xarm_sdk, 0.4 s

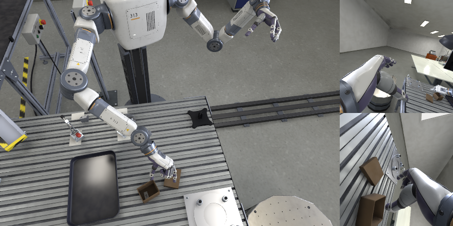R 760 -233 104, 55 -37 -75, 56 83 1, 57, tips 16 -3 124, 15 96 125, 6 43 74, -10 41 66, -21 39 60. L 502 387 450, 41 -78 -47, -89 -23 -39, 96, tips 15 12 123, 21 -106 124, 4 -106 125, -13 -107 122, -28 -104 102. Base. Camera 990 -350 1001, -48 29 -83, 49 87 2
right.set_servo_cartesian([760.2, -232.8, 103.6, 179.3, 41.4, 145.2])
right.set_gripper_position(506)
right.move_thumb(16.2, -2.8, 124.0)
right.move_index(15.0, 95.5, 125.1)
right.move_middle(6.2, 43.2, 73.7)
right.move_ring(-9.8, 40.6, 65.5)
right.move_little(-21.4, 39.3, 59.5)
left.set_servo_cartesian([502.0, 386.7, 450.4, -140.3, -52.4, -108.6])
left.set_gripper_position(850)
left.move_thumb(15.0, 12.0, 123.1)
left.move_index(21.1, -105.6, 124.2)
left.move_middle(4.0, -106.2, 125.3)
left.move_ring(-12.6, -106.9, 121.5)
left.move_little(-28.1, -104.4, 102.2)
base.move(0.0, 0.0, 0.0)

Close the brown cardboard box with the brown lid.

right.set_servo_cartesian([756.3, -176.1, 65.4, 179.6, 39.2, 140.2])
right.set_gripper_position(531)
right.move_thumb(15.4, -5.8, 124.1)
right.move_index(15.0, 99.4, 125.3)
right.move_middle(6.2, 43.2, 73.8)
right.move_ring(-9.9, 40.5, 65.4)
right.move_little(-20.9, 39.3, 59.4)
left.set_servo_cartesian([502.4, 387.0, 449.9, -140.3, -52.4, -108.6])
base.move(-0.1, -0.1, 0.0)
